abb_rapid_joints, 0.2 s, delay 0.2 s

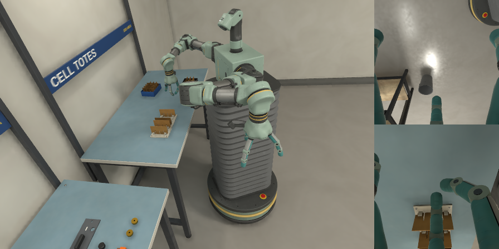R joints 96 75 -105 126 -124 99 80, 360 -366 109, -1 0 -100, -52 85 0, 61, tips 0 -87 145, 12 7 147, -12 7 146. L joints 105 19 69 111 27 124 93, 195 576 302, 0 0 -100, 0 -100 0, 142, tips 0 82 147, 71 -41 147, -71 -41 147. Torso joints 409. Base. Camera 515 1156 934, -11 -80 -59, -96 24 -14
T_ROB_R: MoveAbsJ [96.0,74.8,-104.7,126.4,-124.2,98.8,80.0], vmax, fine, tool0;
T_ROB_R: g_MoveTo 60.6;
T_ROB_R: Set_thumb [0.0,-87.0,145.3];
T_ROB_R: Set_index [12.1,7.1,146.6];
T_ROB_R: Set_middle [-12.1,6.8,146.5];
T_ROB_L: MoveAbsJ [105.5,19.0,68.5,111.0,27.4,123.5,92.8], vmax, fine, tool0;
T_ROB_L: g_MoveTo 142.1;
T_ROB_L: Set_thumb [0.0,82.0,146.6];
T_ROB_L: Set_index [71.1,-41.1,146.5];
T_ROB_L: Set_middle [-71.1,-41.0,146.5];
Set_torso [408.7];
Set_base [0.0,0.0,0.0];

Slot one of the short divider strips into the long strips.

T_ROB_R: MoveAbsJ [97.4,57.7,-105.8,122.2,-120.7,96.0,72.7], vmax, fine, tool0;
T_ROB_R: g_MoveTo 60.8;
T_ROB_R: Set_thumb [0.0,-87.1,145.2];
T_ROB_R: Set_index [12.4,7.3,146.4];
T_ROB_R: Set_middle [-12.0,6.8,146.5];
T_ROB_L: MoveAbsJ [106.6,18.9,67.9,110.3,26.4,123.7,93.0], vmax, fine, tool0;
Set_torso [401.8];
Set_base [0.1,-0.1,0.0];
